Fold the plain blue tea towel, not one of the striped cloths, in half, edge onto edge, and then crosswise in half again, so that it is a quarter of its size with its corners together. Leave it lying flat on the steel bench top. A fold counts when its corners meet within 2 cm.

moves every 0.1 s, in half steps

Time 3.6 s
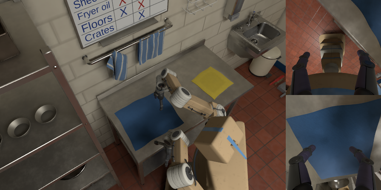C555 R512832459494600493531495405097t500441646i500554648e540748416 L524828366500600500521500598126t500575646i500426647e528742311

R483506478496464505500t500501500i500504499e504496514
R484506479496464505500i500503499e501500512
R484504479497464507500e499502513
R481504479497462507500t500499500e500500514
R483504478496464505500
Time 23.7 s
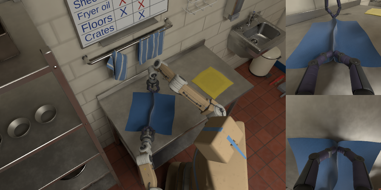C555 R504843493499600500599501489000t500501643i500516644e542764451 L495844417510547588599500489000t500508647i500492648e503811301

hold
hold
R498486497502500513500 L495486496502500513500
R489474498503502527500 L489476495504500528500
R486466497505502533500 L487470494504502536500
R487468499506502534500 L486470497504502536500
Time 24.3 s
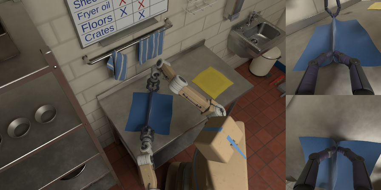C555 R501839494484599502598516488000t500501643i500516644e541760445 L492840417503546589598517488000t500508647i500492648e502810300

R487466502504502536500 L482468498503502534500
R484462501503502534500 L477464498503502534500
R481456501505502533500 L471456500504502536500
R477452498506502534500 L468452499506502534500
R476448499506504534500 L464448500506502534500
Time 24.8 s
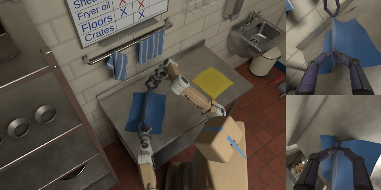C555 R495829494455589507588546488000t500501643i500517644e542753440 L485831417491541591588546488000t500508647i500492648e500805298

R476446499506504534500 L461446499506504534500e494462499
R476446499505504533500 L462446501505504533500e497464502
R476446499505502533500 L461444499506502534500
R476446499505502533500t500521486 L462446501505502533500
R473446499505504530500 L461446499504502528500
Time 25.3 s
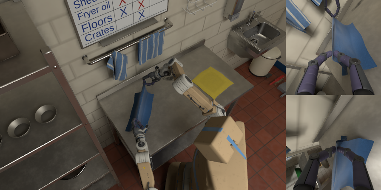C555 R487815495431571513570570488000t500501643i500517644e546747437 L474817418482533593569572488000t500508647i500492648e499796298

R471446500505504526500 L461446502504504524500
R472446502503502519500 L462448501504504517500
R471446503502502513500 L462448501503502512500
R472448502501504509500 L465452502501502509500
R483466499502502506500 L478468500
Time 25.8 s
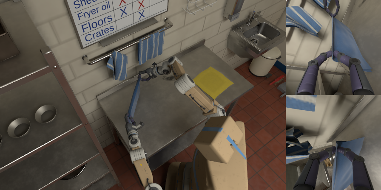C555 R478802496421559517557581488000t500501643i500517645e548744435 L463804420481528594557581488000t500508647i500492648e501789303

L493486497501500502500
hold
hold
hold
hold
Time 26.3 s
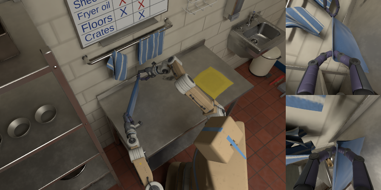C555 R478800497420557517556582488000t500501643i500517645e548744435 L462802420481527594556582488000t500508647i500492648e501788303

hold
R502496499
hold
hold
hold
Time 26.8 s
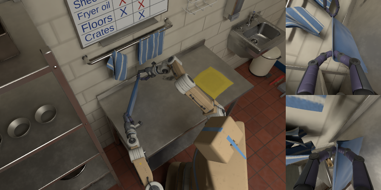C555 R477800497420557517556582488000t500501643i500517645e548744435 L462802420481527594556582488000t500508647i500492648e501788303

hold
hold
hold
hold
hold
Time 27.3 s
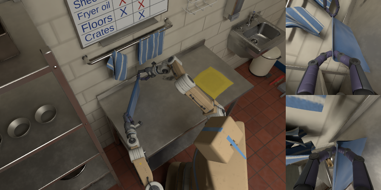C555 R477800497420558517556582488000t500501643i500517645e548744435 L462802420481527594556582488000t500508647i500492648e501788303

hold
hold
hold
hold
hold
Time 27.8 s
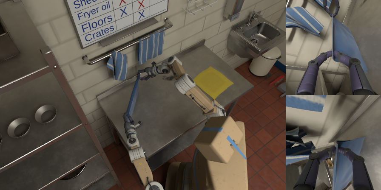C555 R477800497420558517556582488000t500501643i500517645e548744435 L462802420481527594556582488000t500508647i500492648e501788303

hold
hold
hold
hold
hold
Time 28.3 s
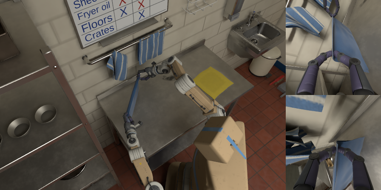C555 R477800497420558517556582488000t500501643i500517645e548744435 L462802420481527594556582488000t500508647i500492648e501788303

hold
hold
hold
hold
hold
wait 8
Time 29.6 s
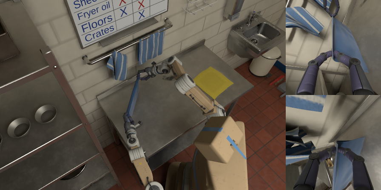C555 R477800497420558517556582488000t500501643i500517645e548744435 L462802420481527594556582488000t500508647i500492648e501788303

R516514494 L516514492
R532530491 L533532488
R549534487 L548536485e490526471
R562530485 L561532483e491522468
R574526485e517488511 L574526482
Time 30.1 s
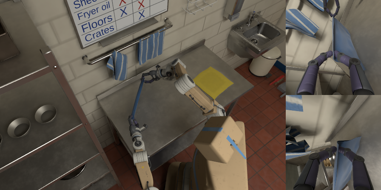C555 R487807495420557517556582488000t500501643i500517645e548744435 L471810418480527594556582488000t500508647i500492648e499793297

R581524485e534476518 L579524481
R586524481499500498500e544470526 L583524481
R584528482e549472530 L583528481
R577532482499500496500e540484531 L577534482499500496500
R573538483498500494500 L571540484498500494500
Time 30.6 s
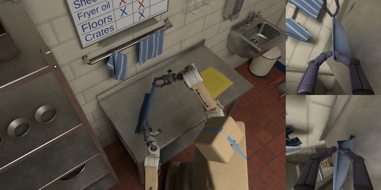C555 R507816490421558518557581488000t500501643i500517645e559737441 L492818414480527594557581488000t500508647i500492648e498800291

R570544482499498491500 L568544483500500493500
R567548485498498489500 L565548483499500491500
R563548487497500485500 L562548485498502487500
R556548487495500482500 L558548486496502483500e507530500
R547544488496500476500 L551546486494500477500e507522503
